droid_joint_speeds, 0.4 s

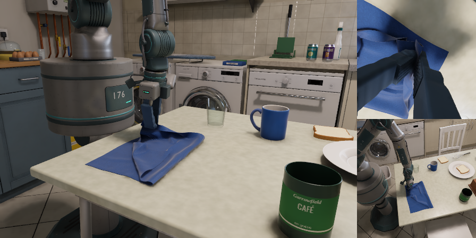R joints 17 45 129 0 14 -31, 381 -107 38, -12 4 -99, -23 97 6, 2. Torso joints 216. Camera 852 -750 294, -49 83 -28, 86 51 1

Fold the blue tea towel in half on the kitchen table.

[-0.01, 0.08, 0.02, -0.01, -0.10, 0.31, 1.00, 0.000]
